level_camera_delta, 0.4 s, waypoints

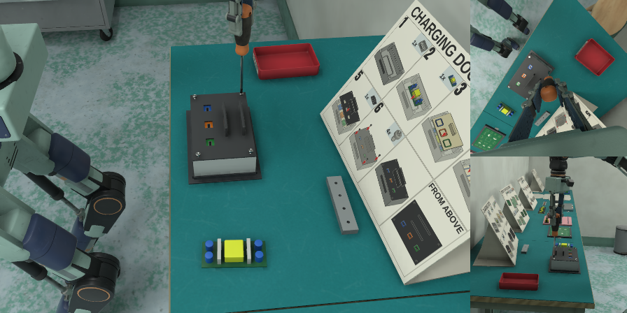R 12 450 763, -1 100 -2, 52 2 86, 31. Base. Camera 687, 0 74 68, 100 0 0

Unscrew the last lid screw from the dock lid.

R503495501500585498470 B500500500
